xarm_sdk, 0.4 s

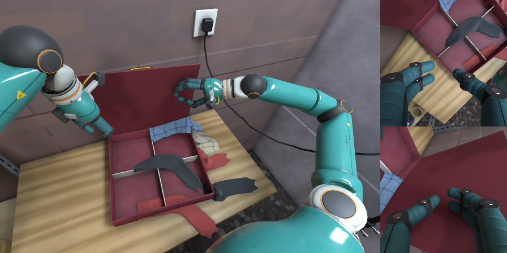R 586 -55 1040, 56 74 -37, 23 30 93, 12, tips 0 -15 145, 12 14 146, -12 14 147. L 506 208 1069, 17 -14 -98, -81 -58 -6, 27, tips 0 23 145, 12 -22 147, -12 -22 147. Base. Camera 149 163 1447, 56 -35 -75, -44 -89 8
right.set_servo_cartesian([586.4, -54.6, 1040.2, 112.0, -0.1, 142.5])
right.set_gripper_position(81)
right.move_thumb(0.0, -15.0, 145.4)
right.move_index(11.5, 13.7, 146.5)
right.move_middle(-11.5, 14.4, 147.2)
left.set_servo_cartesian([505.8, 207.5, 1069.2, -176.5, -12.2, -55.3])
left.set_gripper_position(185)
left.move_thumb(0.0, 22.9, 145.4)
left.move_index(11.5, -21.6, 146.7)
left.move_middle(-11.5, -21.6, 147.0)
base.move(0.0, 0.0, 0.0)

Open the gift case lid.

right.set_servo_cartesian([621.4, -60.1, 1048.4, 112.1, 0.0, 142.7])
right.set_gripper_position(82)
right.move_thumb(0.0, -15.4, 145.4)
right.move_index(11.5, 13.9, 146.4)
right.move_middle(-11.5, 14.1, 146.3)
left.set_servo_cartesian([508.1, 215.8, 1034.9, -177.6, -13.7, -44.2])
left.set_gripper_position(220)
left.move_thumb(0.0, 25.7, 145.4)
left.move_index(11.5, -23.6, 146.7)
left.move_middle(-11.5, -24.7, 147.0)
